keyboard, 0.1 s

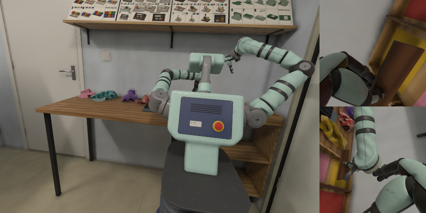R 430 24 1060, 23 87 43, -71 -15 69, 81, tips 13 -10 103, 18 89 104, 3 90 105. L 289 244 1298, -37 93 7, -16 2 -99, 1, tips 12 -30 104, 18 -44 106, 4 -45 105. Base. Camera 1158, 2 27 96, 100 -6 0

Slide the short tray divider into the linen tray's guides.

L> d5 f4 w1 x1
